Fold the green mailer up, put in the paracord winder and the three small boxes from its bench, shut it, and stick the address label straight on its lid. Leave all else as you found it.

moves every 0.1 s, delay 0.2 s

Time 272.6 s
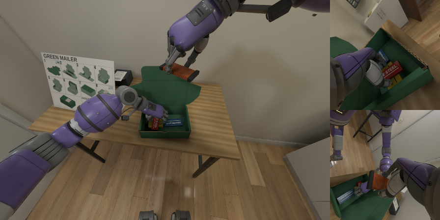C550 R509539321483594530414500450029t515516624i515576625m507545563r490543556e596499279 L489620332501598519400500506045t515482624i521422625m504423625r487422621e415577274 E500550

L500494500t500501500
L500488500
L500485500
L500484500
L499481499499498500500i500499500
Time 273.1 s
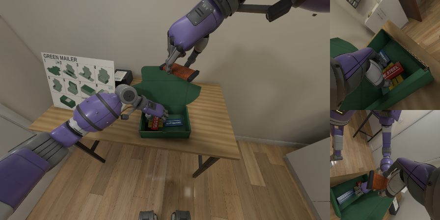C550 R509539321483594530414500450029t515516624i515576625m507545563r490543556e596499279 L489618332501598519400500506045t515484624i521423625m504423625r487422621e415576274 E500550

L498477497498497500500
L497476496498496500500
L497475496497496500500
L497475497497496500500
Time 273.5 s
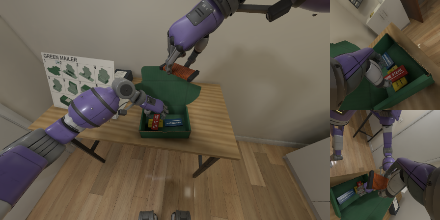C550 R509539321483594530414500450029t515516624i515576625m507545563r490543556e596499279 L489610332501598518400500504046t515484624i521423625m504423625r487422621e414574276 E500550

L497476497498496500500
L498485498
L499493499499499500500
hold
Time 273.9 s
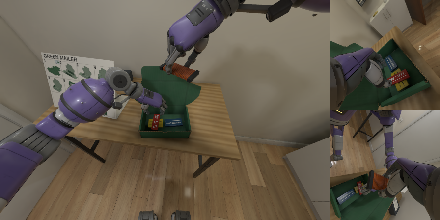C550 R509539321483594530414500450029t515516624i515576625m507545563r490543556e596499279 L488600330500599515400500498046t515484624i521423625m504423625r487422621e412570277 E500550

hold
hold
Lt501502501i500497501m500503499r500501500
Lt500510502i498488502m500517489r500510498
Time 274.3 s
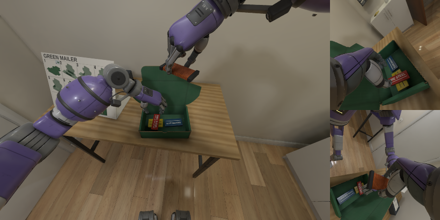C550 R509539321483594530414500450029t515516624i515576625m507545563r490543556e596499279 L487598330500599514400500497046t515484624i521423625m504423625r487422621e411570277 E500550

Lt500520501i496479500m501530470r501529480
Lt500524498i495478497m502528461r502534460
Rt502517497 Lt500518497i496485497m501513467r503523451
Lm501503480r502508470
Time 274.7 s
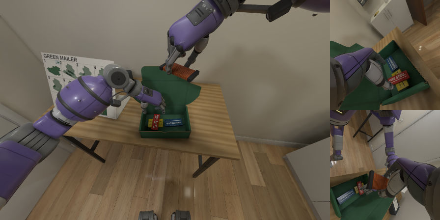C550 R509539321483594530414500450029t515516624i515576625m507545563r490543556e596499279 L487598330500599514400500497057t515499626i518405627m505449603r488445609e411570277 E500550

Lm500501491
Lm500501496r500500495
Lm500500498
Re501510504
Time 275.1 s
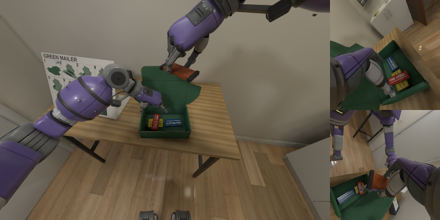C550 R509539321483594530414500450029t516516624i515576625m507545563r490543556e596499279 L487598330500599514400500497071t515512623i515396624m506457576r490460569e411570277 E500550

Re502521508
Re503528510
Re500528511
Re498527511
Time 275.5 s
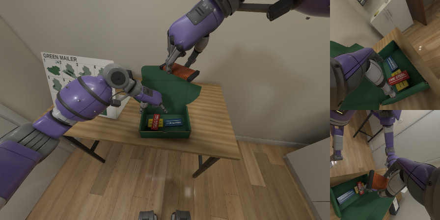C550 R509539321483594530414500450029t516516624i515576625m507545563r490543556e597503281 L487598329500599514400500497071t515512623i515396624m506456574r490460566e411569277 E500550

Re497530511 Le499500500
Re495529510
Rt499517497e493530510
Re491529510 L500500500
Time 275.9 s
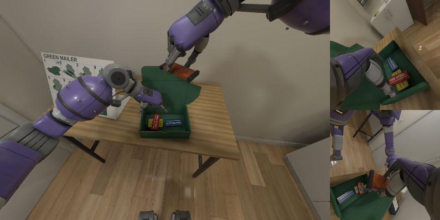C550 R509539321483594530413500450029t516516624i515576625m507545563r490543556e596515285 L487598330500599514400500497071t515512623i515396624m506456574r490460566e411569277 E500550

Re488530511
Re486530510
Re484528509
hold
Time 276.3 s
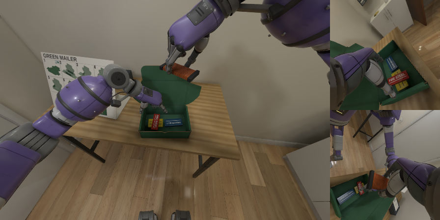C550 R509539321482594530414500450029t515516624i515576625m507545563r490543556e593527289 L487598329500599514400500497071t515512623i515396624m506456574r490460566e411569277 E500550

hold
hold
hold
hold
hold
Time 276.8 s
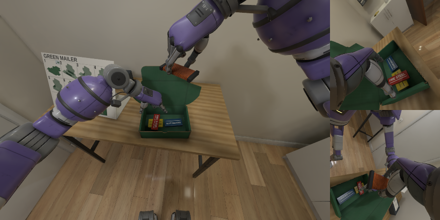C550 R509540321483594530414500450029t515516624i515576625m507545563r490543556e589534292 L487598330500599514400500497071t515512623i515396624m506456574r490460566e411569277 E500550

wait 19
R500507501500504500500 L494496500497494499500t500493502i500502501
R500513503500508500500 L488493501495488498500t500488501i500508501
R500517503500510500500 L484491501494484497500t500485501i500512501
R500516503500511500500 L484490500494484497500t500489500i500512500
R500517503500511500500 L484490500493484497500t500489500i500510500
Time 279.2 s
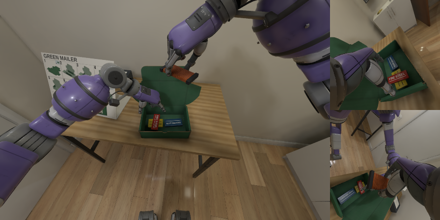C550 R509542322484594531411500455029t515516624i515576625m507545563r490543556e590536291 L485597330500599510401501489062t515506625i515400625m506456574r490460566e409569276 E500550

R500517504500510500500 L485490500493484497500t500488500i500511500
R500517504500510500500 L485491500493485497500t500488500i500511500
R500517504500510500500 L484490501494485497500t501500500i500500499
R500516503500510500500 L484490500494484497500t501489499i501511499m500500498r500500499
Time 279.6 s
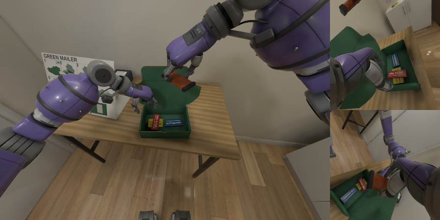C550 R510549324489594533405500469029t515516624i515576625m507545563r490543556e593539288 L479593329503600501406503466039t515490625i515416626m506456574r490460566e405568273 E500550

R500516503500511500500 L483490501494484497500t500501500i500503500m501500500r500500501
R500516503500511500500 L483491500493485497500t500497500i500504500m500500501r500500501
R501517504500510500500 L484491500493485497500t501489498i501511498m500500499r500500499
R500517504500510501500 L484491500493484497500t502474494i503525494m500500497r500500497
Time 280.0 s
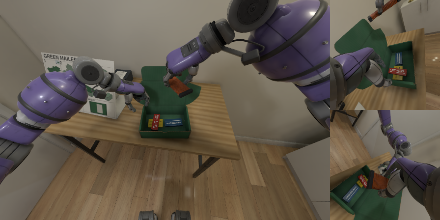C550 R510556325494594534401500483029t515516624i515576625m507545563r490543556e595542286 L472589329508599494416503445025t515481624i516426625m506456573r490460565e400566269 E500550

R500517503500510500500 L485491501494484497500t499501500i499497500m500500501r500500501
R500520503500509500500 L485491503495485496500t499511502i498488502m500500502r500500501
R500523503500508500500 L486491505496485494500i498485503
R499524503500507500500 L487492507497485493500
